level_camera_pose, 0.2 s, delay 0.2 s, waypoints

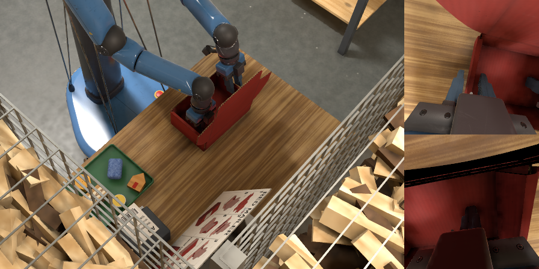R 59 1709 979, 0 100 -1, -68 0 -73, 0. L 173 1650 1106, 20 96 -19, -68 -1 -74, 30. Base. Camera 2503, 3 87 48, 100 -4 0
R515927495500600499432500427000 L543912526520596481432499426030 B500500500

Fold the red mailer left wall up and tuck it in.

R515930495500600500432500427000 L545906528502600498433500426030
